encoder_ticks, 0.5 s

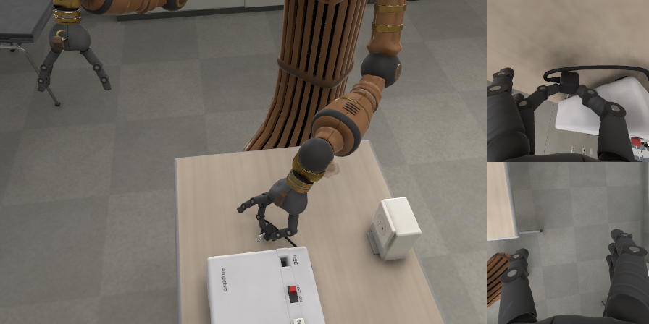R joints 35 7 89 18 -101 49, 685 -244 992, 36 18 -92, 68 -72 13, 126, tips 0 -75 145, 23 74 147, 0 74 147, -23 74 147. L joints 10 14 83 24 -66 -103, 616 309 774, 47 -15 -87, 18 98 -7, 24, tips 0 22 145, 23 -86 141, 0 -19 145, -23 -82 143. Torso joints 809. Camera 1059 573 1678, -49 -38 -78, -61 79 0
2441,2130,3056,2251,894,2605,126,0,-75,145,23,74,147,0,74,147,-23,74,147,2166,2210,2995,2322,1298,881,24,0,22,145,23,-86,141,0,-19,145,-23,-82,143,809

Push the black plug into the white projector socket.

2440,2130,3056,2250,894,2605,126,0,-75,145,23,74,147,0,74,147,-23,74,147,2045,2255,3097,2345,1491,1093,9,0,-1,135,23,-79,145,0,14,128,-23,-78,145,809
